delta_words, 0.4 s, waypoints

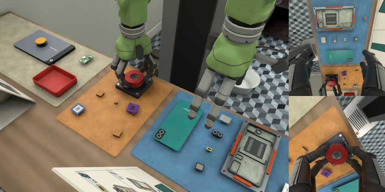R -26 462 502, 0 100 -1, 92 0 40, 40, tips 19 -27 146, 18 28 146, -18 28 146, -18 -29 146. L 158 353 327, 0 100 0, -60 0 -80, 126, tips 18 74 147, 18 -74 147, -18 -74 147, -18 74 147. Camera 497, 1 74 68, 100 -1 0

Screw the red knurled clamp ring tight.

R down 1 near 2 cw 31 close 15t500510497i500483495m500485496r500516496 L right 0
